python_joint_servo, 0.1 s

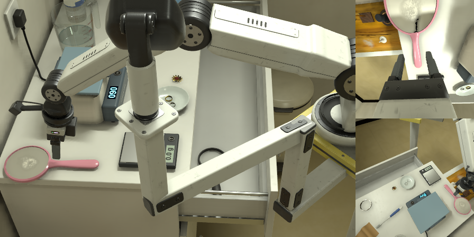R joints -41 70 56 1 44 -7, 584 421 276, 12 13 -98, 74 -67 0, 46. Camera -299 753 1239, 56 -44 -71, -65 -76 -4
arm.servo_j([-0.721, 1.219, 0.985, 0.025, 0.764, -0.128])
arm.gripper.move(0.046)

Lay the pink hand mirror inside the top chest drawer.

arm.servo_j([-0.721, 1.223, 0.983, 0.025, 0.761, -0.128])
